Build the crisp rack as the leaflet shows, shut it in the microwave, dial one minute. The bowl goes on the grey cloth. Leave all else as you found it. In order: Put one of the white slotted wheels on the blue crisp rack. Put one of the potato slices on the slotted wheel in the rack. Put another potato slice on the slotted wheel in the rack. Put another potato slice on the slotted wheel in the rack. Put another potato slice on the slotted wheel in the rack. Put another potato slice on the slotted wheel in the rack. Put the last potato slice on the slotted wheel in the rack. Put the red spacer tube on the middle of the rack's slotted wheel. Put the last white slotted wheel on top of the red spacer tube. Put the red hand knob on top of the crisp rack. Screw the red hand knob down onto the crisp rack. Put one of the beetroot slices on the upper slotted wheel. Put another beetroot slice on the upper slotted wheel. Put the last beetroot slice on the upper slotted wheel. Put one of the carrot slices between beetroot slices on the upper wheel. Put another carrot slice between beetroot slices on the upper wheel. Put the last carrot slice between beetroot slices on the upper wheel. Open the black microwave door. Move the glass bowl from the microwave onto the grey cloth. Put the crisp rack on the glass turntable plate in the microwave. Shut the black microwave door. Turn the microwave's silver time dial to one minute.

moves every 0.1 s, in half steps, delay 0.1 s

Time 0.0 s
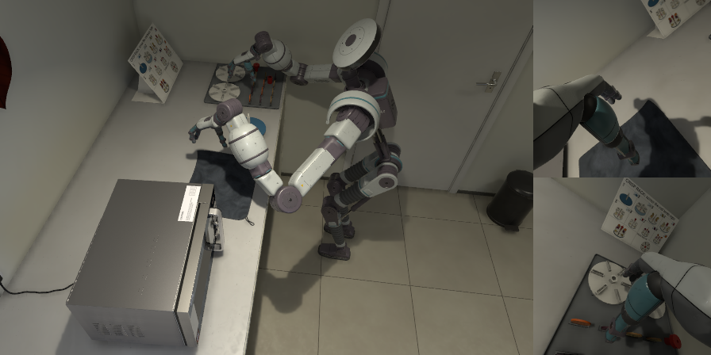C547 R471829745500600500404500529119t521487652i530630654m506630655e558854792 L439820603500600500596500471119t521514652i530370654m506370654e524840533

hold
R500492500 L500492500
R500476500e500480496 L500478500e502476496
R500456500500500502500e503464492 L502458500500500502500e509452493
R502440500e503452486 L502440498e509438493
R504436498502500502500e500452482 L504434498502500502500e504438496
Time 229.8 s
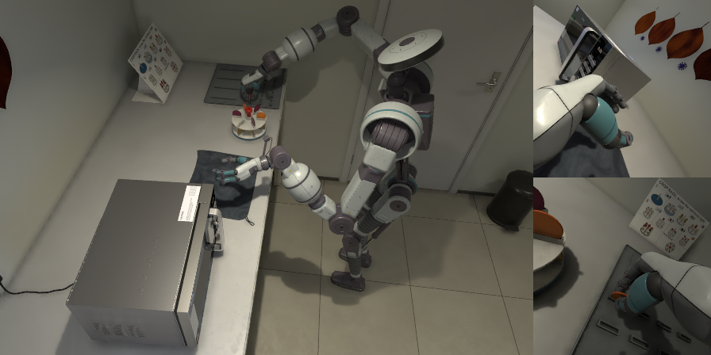C547 R482850730500600500401500512003t522546654i534570655m509569655e610754761 L456813554410526536538500593056t521480653i534404654m509404654e591885542

Rt500504499i499498499m500498499
Rt500508497i499497498m499497498
Rt501513495i498496498m499495497
Ri499495498m499495497
Rt501513496i499493498m499493497
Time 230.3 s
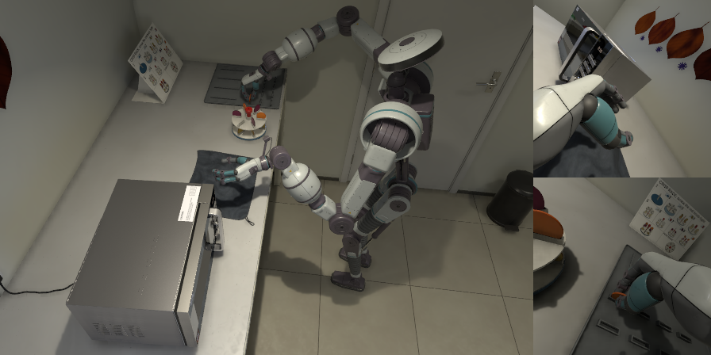C547 R482850730500600500401500512000t522548653i534568655m509568655e610754761 L456813554411526536538500593056t521480653i534404654m509404654e591885542

Rt501512496
hold
hold
R500488500
R500468500e504478498
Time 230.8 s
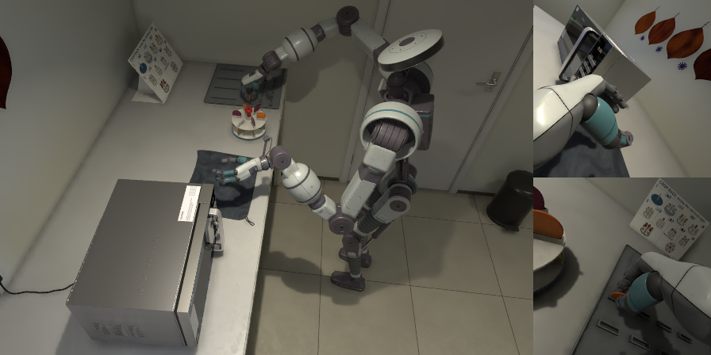C547 R482850730500600500401500512000t522548653i534568655m509568655e610753761 L456813554410526536538500593056t521480653i534404654m509404654e591885542

R500438496e507464496
R498412488e512456496
R495408464500508500500e502456490
R491420435500518500500e479452477
R485434411502524499500e462450466
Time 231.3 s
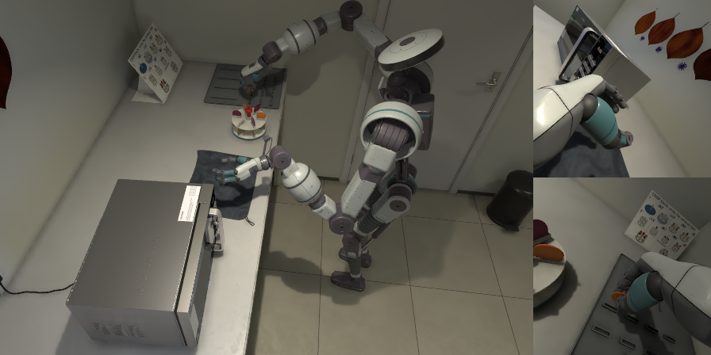C547 R482832725500600500401500516000t521548653i534567655m509567655e610743759 L456813554410526536538500593056t521480653i534404654m509404654e592885542

R482444401501524497500e450452456
R483450398501526497500e444454450
R483450396500526500500e442456445
R486462392500526500500e436460439
R484466389500524500500e432464432
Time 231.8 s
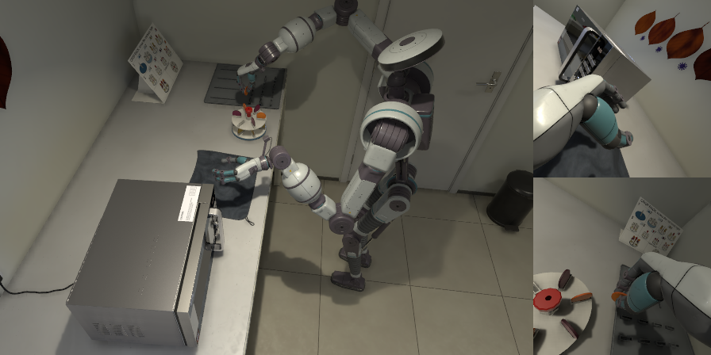C547 R478818700500600499408500538000t522548653i534567655m509567655e596731746 L456813554410526536538500593056t521480653i534404654m509404654e592885542

R483476387502524499500e429468425
R482484385502524499500e429474420
R482494385502524499500e426484415
R483500387500524500500e427488409
R487524407500520500500e436502421
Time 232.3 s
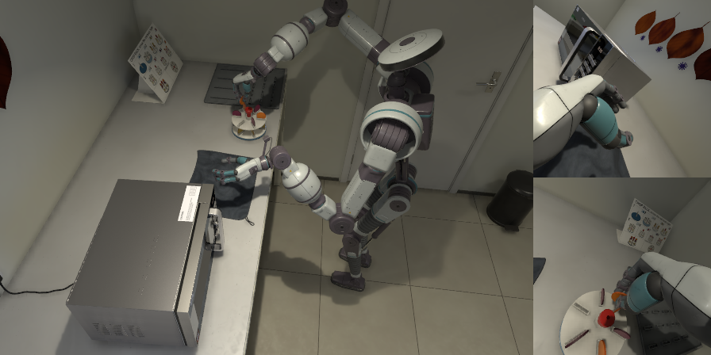C547 R473814670500600500418500557000t522548653i534567655m509567655e578726726 L456813554410526536538500593056t521480653i534404654m509404654e591885542

R493558436502512499500e449522446
R498572470502506499500e464532471
R498558492500502500500
R499532503
R501516502
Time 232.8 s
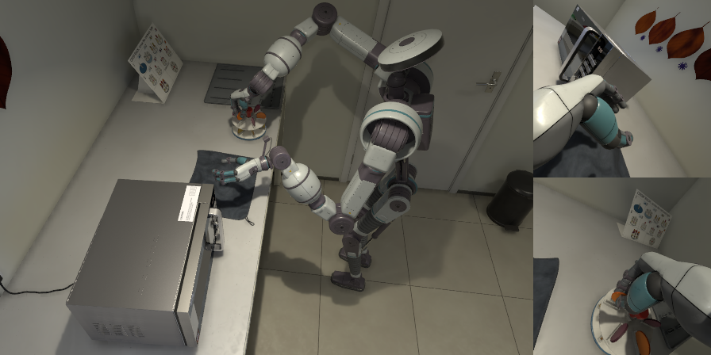C547 R472825659500600500423500564000t522548653i534567655m509567655e570731718 L456813554410526536538500593056t521480653i534404654m509404654e591885542

hold
hold
hold
R500502500
hold
